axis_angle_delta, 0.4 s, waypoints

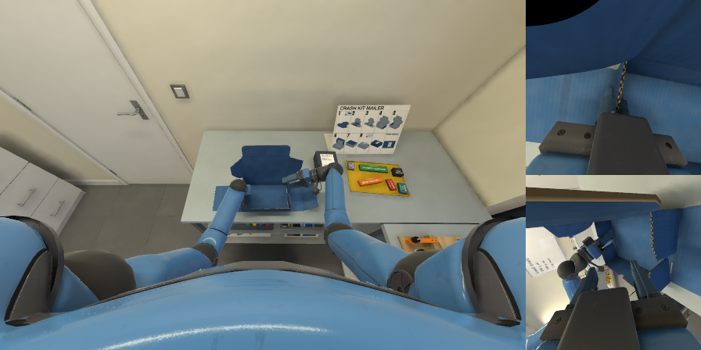R 523 -123 146, -1 87 -50, 0 -50 -87, 61. L 543 109 19, 38 1 -92, 2 -100 0, 6. Base. Head 0 58. Camera 95 0 907, 53 0 -85, 0 -100 0

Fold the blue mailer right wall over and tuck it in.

right position: -0.1 -4.4 -1.0; rotation: -0.11 -0.48 -0.87 5.6; gripper: 3.6
left position: 0.0 0.0 -1.1; rotation: -0.12 0.99 -0.02 0.5; gripper: 0.0
